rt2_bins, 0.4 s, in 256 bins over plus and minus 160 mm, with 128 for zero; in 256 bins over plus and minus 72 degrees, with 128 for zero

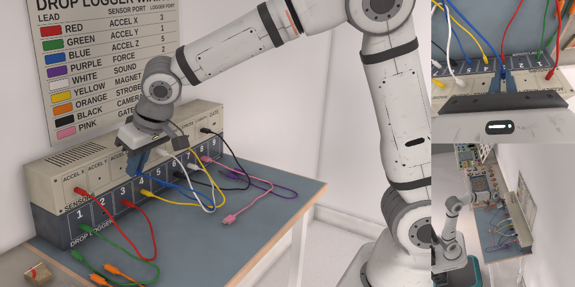R 576 219 956, 42 -1 -91, 2 100 0, 11. Camera -14 752 1340, 54 -75 -39, -81 -58 0

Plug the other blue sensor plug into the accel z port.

0 129 129 127 128 128 128 255
